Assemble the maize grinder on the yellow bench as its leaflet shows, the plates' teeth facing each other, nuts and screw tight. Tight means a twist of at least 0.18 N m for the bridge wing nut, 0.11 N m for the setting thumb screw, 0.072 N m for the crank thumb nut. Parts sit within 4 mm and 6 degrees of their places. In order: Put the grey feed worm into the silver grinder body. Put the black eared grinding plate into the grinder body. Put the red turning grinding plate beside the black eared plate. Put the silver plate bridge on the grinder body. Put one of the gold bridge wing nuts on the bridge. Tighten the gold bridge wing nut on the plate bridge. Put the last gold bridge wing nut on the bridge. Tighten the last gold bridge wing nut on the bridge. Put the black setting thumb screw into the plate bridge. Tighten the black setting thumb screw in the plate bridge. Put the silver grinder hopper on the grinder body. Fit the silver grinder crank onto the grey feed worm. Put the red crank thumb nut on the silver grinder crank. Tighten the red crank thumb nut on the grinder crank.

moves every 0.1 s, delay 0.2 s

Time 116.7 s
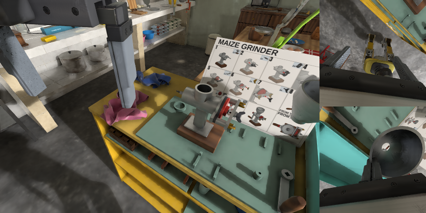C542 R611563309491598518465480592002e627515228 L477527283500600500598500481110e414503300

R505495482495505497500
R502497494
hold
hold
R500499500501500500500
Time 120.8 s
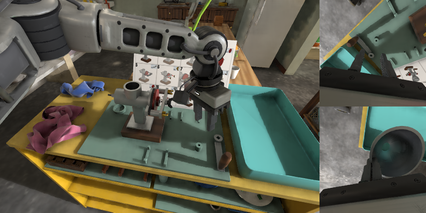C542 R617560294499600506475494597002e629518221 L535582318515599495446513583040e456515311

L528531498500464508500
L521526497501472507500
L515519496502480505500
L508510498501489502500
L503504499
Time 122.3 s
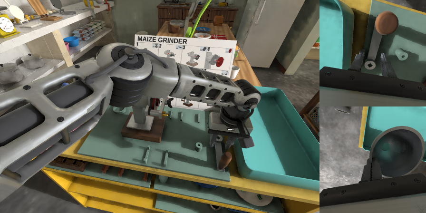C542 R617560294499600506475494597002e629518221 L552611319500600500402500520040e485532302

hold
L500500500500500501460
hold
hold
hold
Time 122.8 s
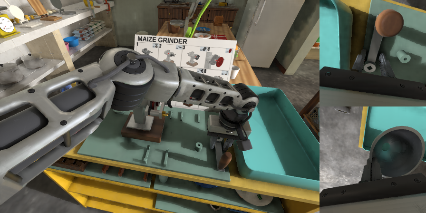C542 R617560294499600506475494597002e629518221 L552613319500600500402500520021e486533302

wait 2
L500492500
L499483500
Re500500499 L498476500e495481503
L495474499499500499500e492480505
L490472497499501499500e484479508
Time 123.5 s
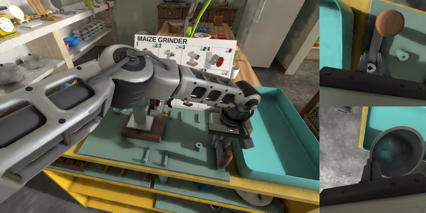C542 R617560294499600506475494597002e629518220 L551610319500600501402500520021e485531302

L484470494499503498500e476475510
L474463492499505496500
L465457491498506495500
L459453490498508493500
L456454488498509492500
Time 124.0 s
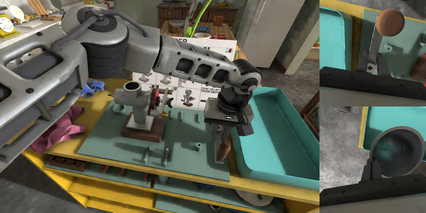C542 R617560294499600506475494597002e629518220 L546596318503600500403502523021e474518307

L452456490499511491500
L449458492499512491500
L446461495499513489500
L444464498500515487500
L443469500502516485500
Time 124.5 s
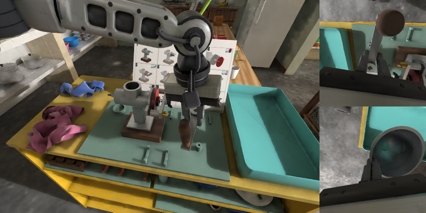C542 R617560294499600506475494597002e629518220 L520570312519598497410518541021e439504308

L443473503503517484500e425519466
L443479508504519482500e433526461
L443484512505520481500e442531458
L446492515507519480500e454530458
L451499517508518480500
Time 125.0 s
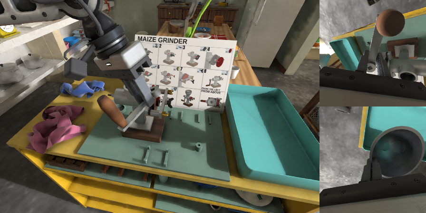C542 R617560294499600506475494597002e629518221 L491555313544589492435538566021e398512293

L457506520509517480500
L462511522510515480500
L466515523512514480500
L470517524513513480500
L473521525514512479500
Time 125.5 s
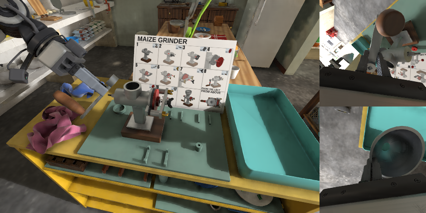C542 R617560294499600506475494597002e629518220 L466555323571569485476543587021e381526275

L476525526515512479500
L481529528517511478500
L486531529518509477500
L491531527519507476500
L495529525519506477500
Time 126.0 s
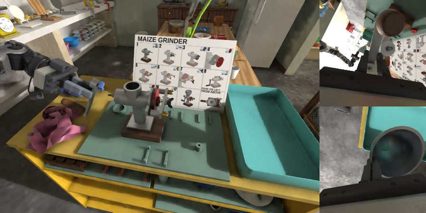C542 R617560294499600506475494597002e629518220 L452567337590541482511521597021e383534278

L501525520517504480500
L506519515514503483500
L508512509511501486500
L509506504509501489500
L510502500506500493500
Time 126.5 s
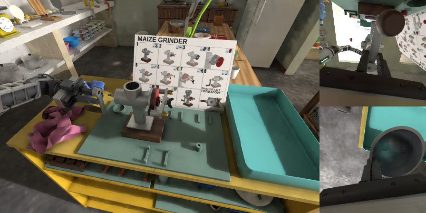C542 R617560294499600506475494597002e629518220 L450581349598509480521483596021e398550292

L513500498503500497500
L509500498501500499500
L504499499
hold
hold
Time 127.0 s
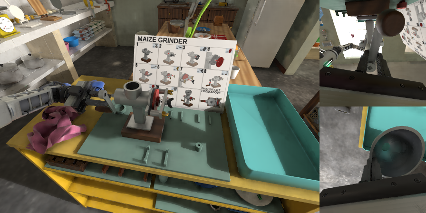C542 R617560294499600506475494597002e629518220 L455583349598499480519472594021e403555294

hold
hold
L503500499501500500500
L506500499
L506500499
L505500499e499497501
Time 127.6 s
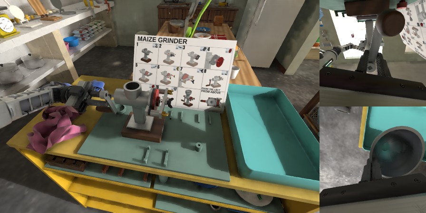C542 R617560294499600506475494597002e629518220 L457583349598499480519471594021e402555294

L505500498
L505499499
hold
hold
hold
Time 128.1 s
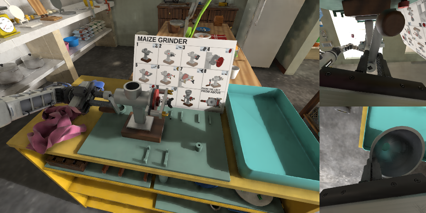C542 R617560294499600506475494597002e629518220 L459583348598499480519471594021e402554294

L505499498
L511499497
L511499497
L509499498
L507500498
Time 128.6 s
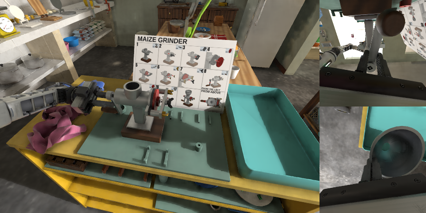C542 R617560294499600506475494597002e629518220 L462583348598499480519471594021e401554293

L506500498
hold
L501500499
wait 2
L501500499501500500516
hold
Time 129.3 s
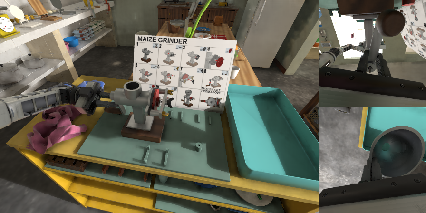C542 R617560294499600506475494597002e629518220 L465583347598499480519472594021e401554293

hold
hold
hold
hold
L488501503
L478501505
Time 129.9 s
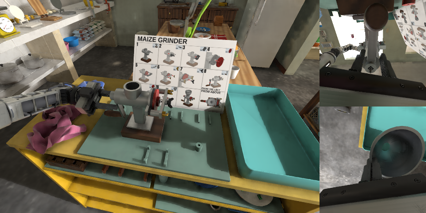C542 R617560294499600506475494597002e629518220 L465583347598499480519471594037e401554293

L479501506500500501500
L488500508500499502500
L497498515501498506500
L504498523501497511503
L511498533502495519500
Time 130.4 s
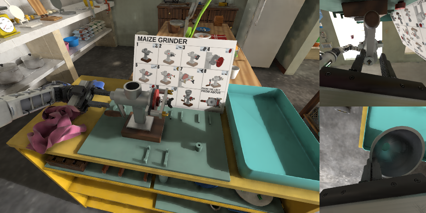C542 R617560294499600506475494597002e629518221 L458584350598501481518471594037e402555294

L517499540503493528500
L524500541503493537500e516461519
L528504536502494543503e524456521
L529510524502495547500e529456521
L529515511502497548500e535459516
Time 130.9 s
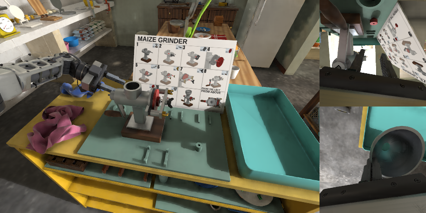C542 R617560294499600506475494597002e629518221 L467583369587548491522477595043e410543303

L526520497503500545500e539464514
L522523487503502542500
L515524484503502534500
L511520486503502525505
L505519490503501517500
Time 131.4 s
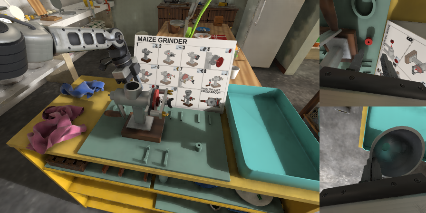C542 R617561294499600506475494597002e629518221 L480593370524597497533495594043e429523311

L502517495502501512496
L500510498501500506500
L500503499500500502500
hold
hold
